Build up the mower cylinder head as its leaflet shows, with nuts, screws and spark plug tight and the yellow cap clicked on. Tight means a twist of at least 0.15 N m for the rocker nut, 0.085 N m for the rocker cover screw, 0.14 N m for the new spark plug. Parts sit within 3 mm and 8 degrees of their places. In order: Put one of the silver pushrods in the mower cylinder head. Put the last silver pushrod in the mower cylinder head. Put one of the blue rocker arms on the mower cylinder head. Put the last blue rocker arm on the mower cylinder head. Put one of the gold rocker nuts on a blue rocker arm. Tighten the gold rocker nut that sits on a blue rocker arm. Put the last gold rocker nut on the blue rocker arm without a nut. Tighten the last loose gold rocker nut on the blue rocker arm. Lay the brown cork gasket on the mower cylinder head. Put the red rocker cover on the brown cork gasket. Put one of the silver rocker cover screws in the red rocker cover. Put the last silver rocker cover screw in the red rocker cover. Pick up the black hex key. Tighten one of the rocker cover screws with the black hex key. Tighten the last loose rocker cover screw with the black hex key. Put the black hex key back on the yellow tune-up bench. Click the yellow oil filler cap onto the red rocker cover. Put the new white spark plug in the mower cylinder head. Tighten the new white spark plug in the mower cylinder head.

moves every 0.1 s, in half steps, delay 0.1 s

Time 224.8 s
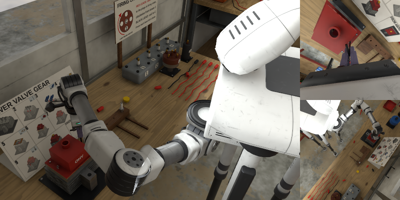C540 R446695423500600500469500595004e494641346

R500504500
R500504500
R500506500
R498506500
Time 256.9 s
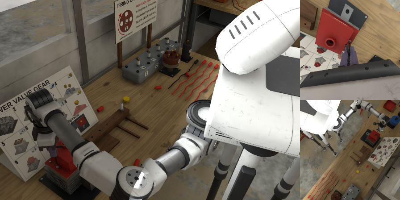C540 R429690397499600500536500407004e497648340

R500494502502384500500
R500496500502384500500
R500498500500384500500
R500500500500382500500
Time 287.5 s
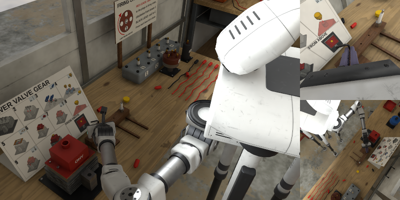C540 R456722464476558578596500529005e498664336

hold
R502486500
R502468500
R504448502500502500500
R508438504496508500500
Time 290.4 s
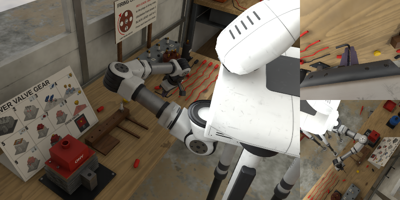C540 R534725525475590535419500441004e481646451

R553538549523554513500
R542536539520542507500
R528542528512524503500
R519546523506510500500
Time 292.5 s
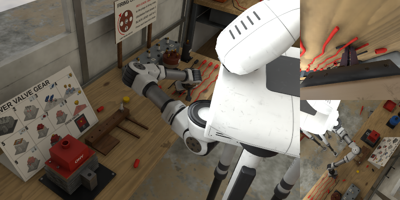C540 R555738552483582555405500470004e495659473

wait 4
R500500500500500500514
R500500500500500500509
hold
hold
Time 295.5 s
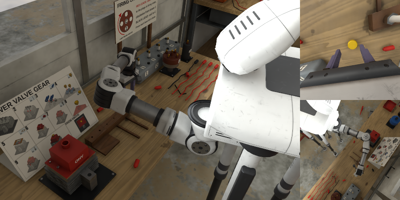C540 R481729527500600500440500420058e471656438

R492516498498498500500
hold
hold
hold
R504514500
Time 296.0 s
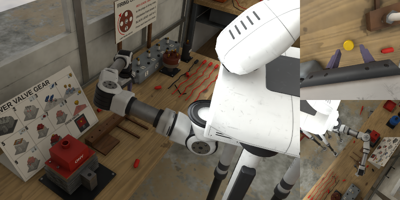C540 R481730526500600500440500420058e471657438

R508528499
R508536499
R504532498
R500520500
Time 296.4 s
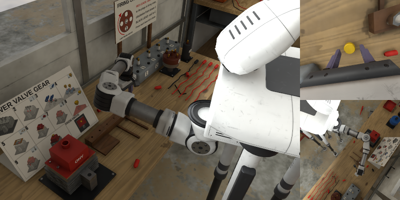C540 R482736526500600500440500420058e471660438

hold
hold
R500500500502500500460
R500500500502500500460
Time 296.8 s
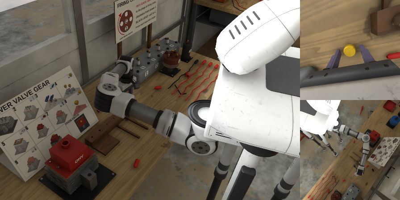C540 R482737526500600500440500420058e471661438

R500500500500500500460
hold
hold
R500500500500500500460
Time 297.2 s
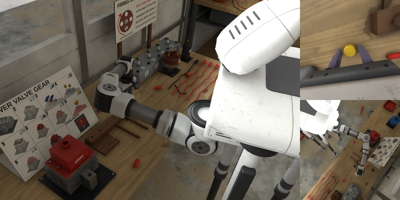C540 R482737526500600500440500420037e471661438

R500500500500500500490
R500500500500500500490
R500498500500500500490
hold
hold
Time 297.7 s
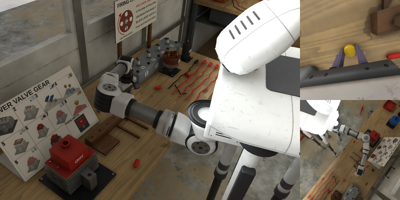C540 R482737526500600500440500420034e471661438

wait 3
R500486500
R498468496
R493440480500498500500
R485420457
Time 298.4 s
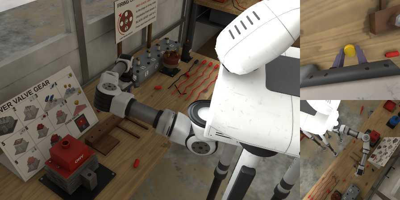C540 R482733525500600501440500420034e471657436

R472410432500496500500
R463412414498492498500
R458420403498492498500
R456428397498492500500
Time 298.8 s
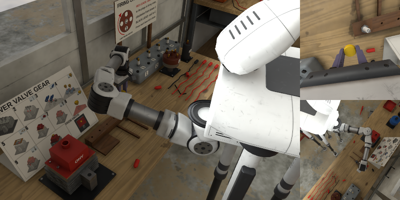C540 R475713510500600501444500417034e469646417

R455438391500492500500
R453444385498490500500e509482386
R451452381498490498500e507512386
R451458381498492498500e513516389
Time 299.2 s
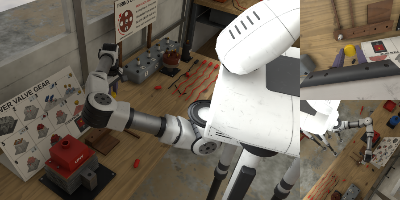C540 R465700486499600501449500414034e470643392

R449464381498492500500
R449468379498490500500
R449470379500490500500
R449470379500490500500
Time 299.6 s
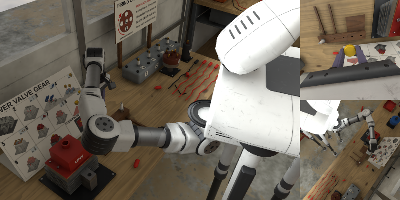C540 R455692460500600501455500410034e477643370

R449468379498490500500
R447468380498490500500e548490431
R447468380500490500500e552484437
R449472381500492500500e550488445
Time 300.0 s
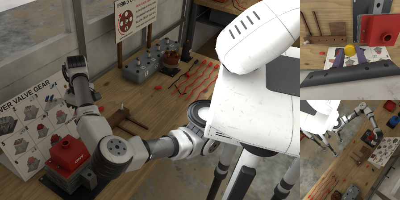C540 R443685434500600501462501407034e488642354

R456488395498492500500
R465508418498494500500
R479524451
R491530479500498500500
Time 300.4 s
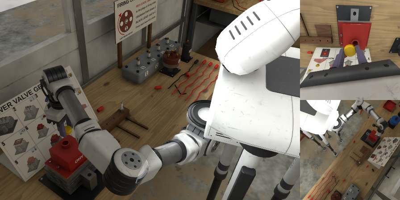C540 R435684413500600501467501406034e494644346

R498518496
R500506500
hold
hold
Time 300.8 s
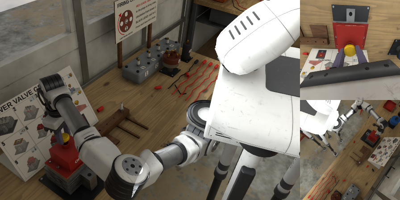C540 R434687412500600500467500405034e494645345

R500502502
R500506502
R500508500
R498510500
R498510500
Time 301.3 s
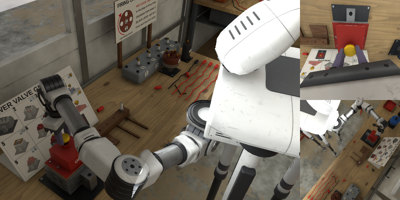C540 R434689412500600500467501406034e493646345

R500510500
R500510500
R498510500
R498510500
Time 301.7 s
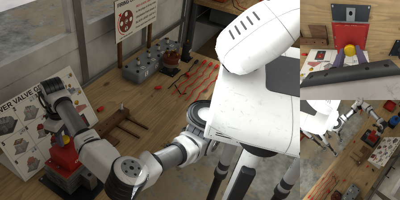C540 R434691412500600500467501405034e493647345

R500510500
R500512500
R498512500
R498512500
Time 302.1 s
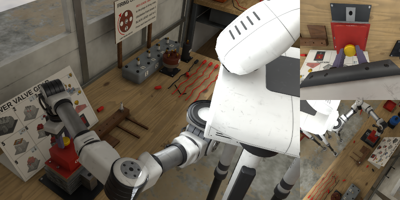C540 R434693412500600501467501405034e493648345

R498516500
R498518500
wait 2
R498508500
R498500500
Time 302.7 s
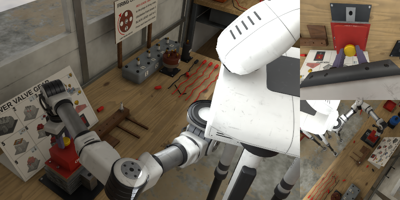C540 R434693412500600501467500406034e493648344

R498498500
R498496500
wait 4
R498498500500500500514
hold
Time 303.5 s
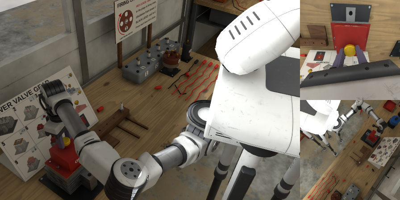C540 R434693412500600500467500406034e493648344

hold
hold
hold
hold
R500486500
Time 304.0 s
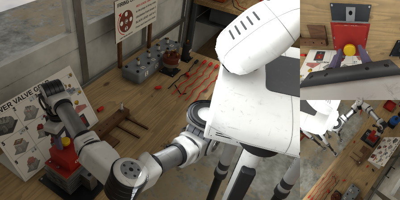C540 R434692412500600500467500405048e493648345

R502470502500498500500
R507458512500490500500
R512456525500476500500
R525474548500456500500
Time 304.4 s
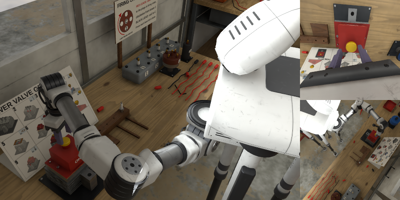C540 R436685414500600501476501403048e493643347

R536496566500438500494
R539514575500428500500
R541522577500424500500e478490531
R541526577500424500500e474500530
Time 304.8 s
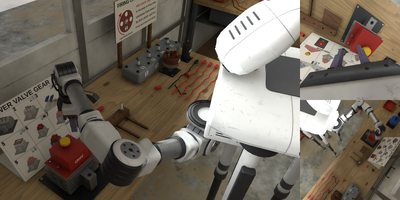C540 R444686430499600500526500404042e490638353

R541526577502424500500e466514534
R541524577500424500500e465510540
R539524577500424500500e461518548
R539526577502424500500e467510548
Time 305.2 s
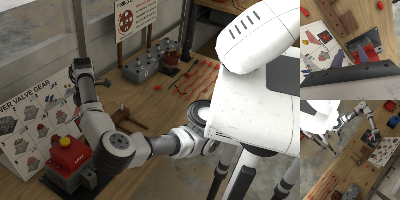C540 R453692446499600499574500433042e483640362

R537526576502424500500e467510552
R539522577500424500500e466510558
R541522579502424500500
R541526579502424500500e472508564
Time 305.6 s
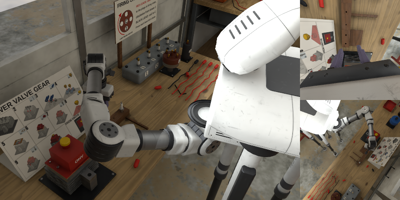C540 R462697463499600500599501484042e476641374

R541526577500424500500e472514566
R539528577500424500500e480502571
R537528578502424500500e485494573
R539526579502424500500e479518575
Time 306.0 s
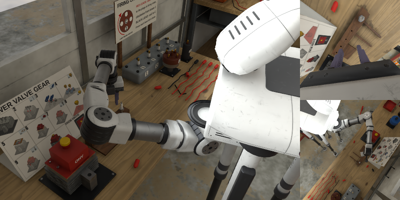C540 R470703480500600499592501539042e471642390

R539528575502426500500e483520575
R534536566500434500500e492510570
R529540554500446500500
R520536535502466500500
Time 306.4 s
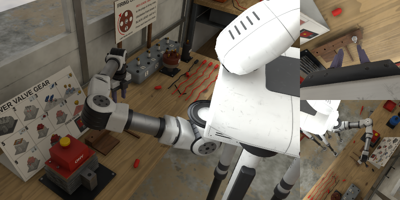C540 R478711495500600499563501578042e468645406

R509532517502484500500
R502518504
R500506500
R500500500500500500500
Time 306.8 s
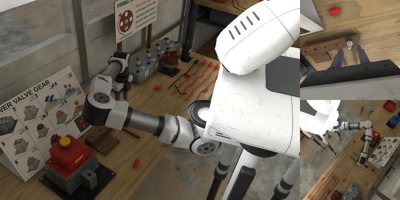C540 R479715497500600500557500582042e468646408

hold
R500502500
R500510500
R500524500
R498544502
R498558502
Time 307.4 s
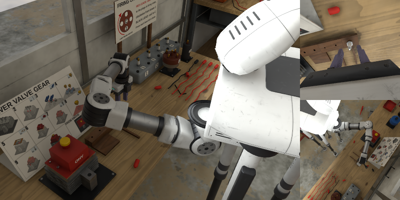C540 R479719497500600500557500582042e467649408

R498550500
R498532500
R500516500
hold
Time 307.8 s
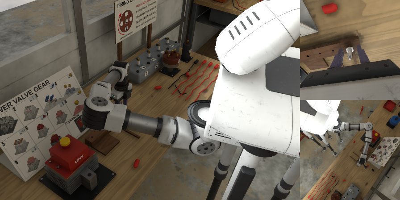C540 R479728497500600500557500582042e466653409

hold
R500498500500500500475
hold
hold
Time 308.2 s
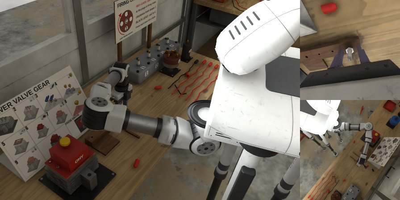C540 R479728497500600500557500582042e466652409

hold
hold
hold
hold
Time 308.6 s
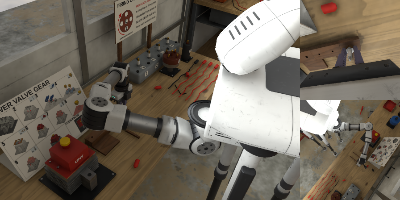C540 R479728497500600500557500582023e466652409

R500500500500500500494
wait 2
R500488500
R500472498500498500500
R499454488500492500500
R500444472500480500500
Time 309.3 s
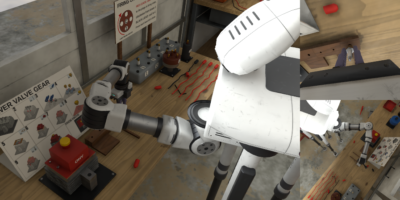C540 R479722496500600500555500584023e467649408

R497448446500462500500
R497458420500448500500
R496470406498440500500e516484405
R494478401498438500500e514510399
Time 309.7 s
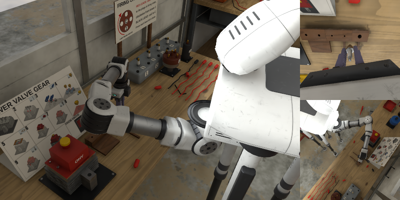C540 R478713481499600500522500598023e470642391

R496482402500436498500
R496482402500436498500
R496482400498436500500e538506400
R494482399498436500500e542518402
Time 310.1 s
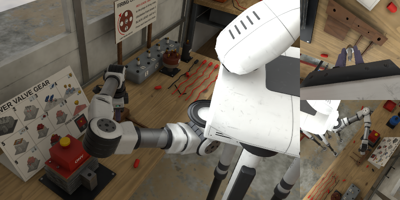C540 R477709459500600500474500597023e478643369

R492484399498436500500
R494484401498436500500
R496482404500436498500
R492482403500436498500
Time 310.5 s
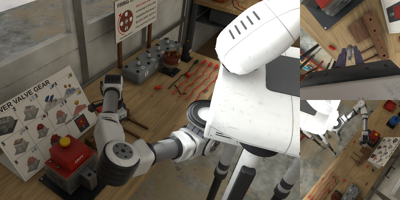C540 R476705438500600500432500573023e492641349

R486484403498436500500
R480484405498436500500e580490439
R474484408500434500500
R465484414500432500500e559510460
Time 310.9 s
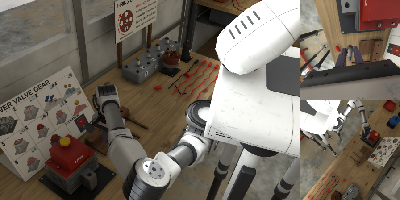C540 R471702417500600500405500532023e510638335

R453484423498432500500e536520470
R442486432500434500500e521510485
R441498442500440500500e514498493
R449514451498448500500
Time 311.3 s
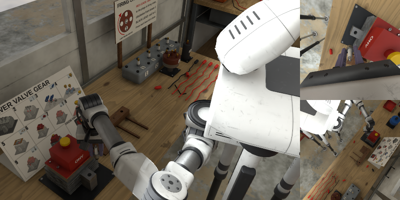C540 R460699402501600501401501483023e516641331

R468536468498468500500
R487554485500486502500
R498552496
R500536500
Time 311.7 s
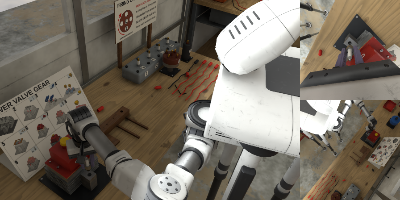C540 R456709397500600500405500468023e516644330

R500518502500500500500
hold
R500500500
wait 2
R500502500
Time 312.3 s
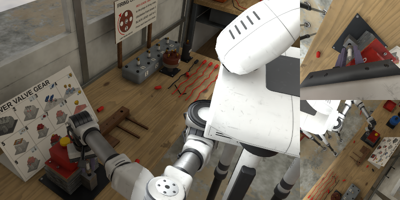C540 R456711398500600500405500468023e515644330

R500506500
R500508502
R500510502
R500510500
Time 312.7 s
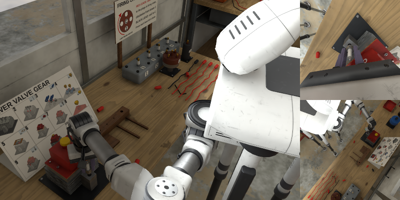C540 R456713398500600500405500468023e515645330

R502510500
R502508500
R500508500
R500510500
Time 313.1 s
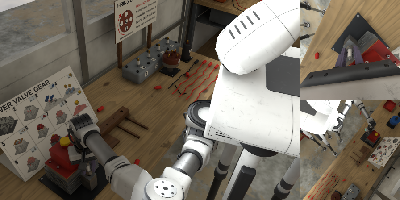C540 R456715398500600500405500468023e515646329

R500510500
R500510500
R500510500
R500500500
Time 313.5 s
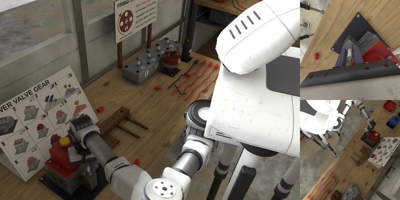C540 R456716398500600500405500468023e514646329

hold
hold
hold
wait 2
R500500500500548500500
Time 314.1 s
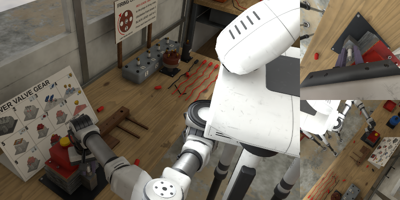C540 R456716398500600500405500468023e514646329

R500500500500598500500
R500500500500616500500
R500500500500616500500
R500500500500616500500e496530494
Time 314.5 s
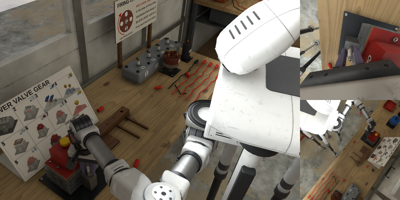C540 R456716398500600500406500535023e514651328

R500500500500618500500
R500500500500618500500
R500500500500616500500
R500500500500616500500
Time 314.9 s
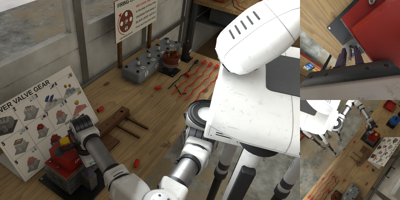C540 R456716398500600500467500594023e513657327

R500500500500618500500
R500500500500618500500e496528498
R500500500500616500500
R500500500500616500500
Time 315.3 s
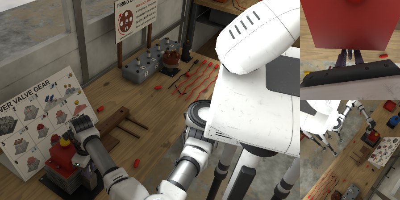C540 R457716398500600500551500586023e512662327

R500500500500618500500
R500500500500618500500
R500500500500616500500
R500500500500616500500
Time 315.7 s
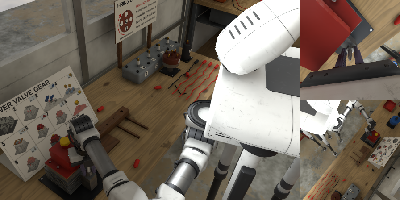C540 R456716397500600500599500515023e512665327

R500500500500618500500
R500500502500618500500
R500500502500616500500
R500502502500616500500e496518502
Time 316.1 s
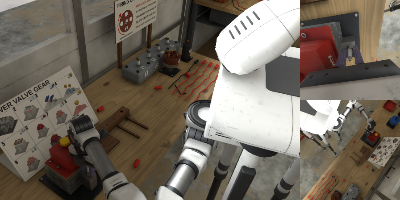C540 R456716397500600500575500434023e511668327

R500502500500618500500
R500500500500618500500
R500500500500616500500e502484500
R500500500500616500500e502480500
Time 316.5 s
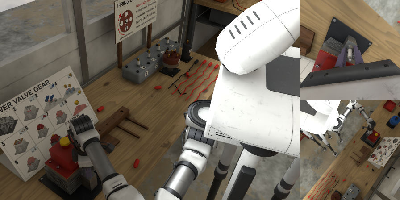C540 R456716398500600500486500401023e511669327

R500500500500610500500
R500500500500570500500
hold
hold
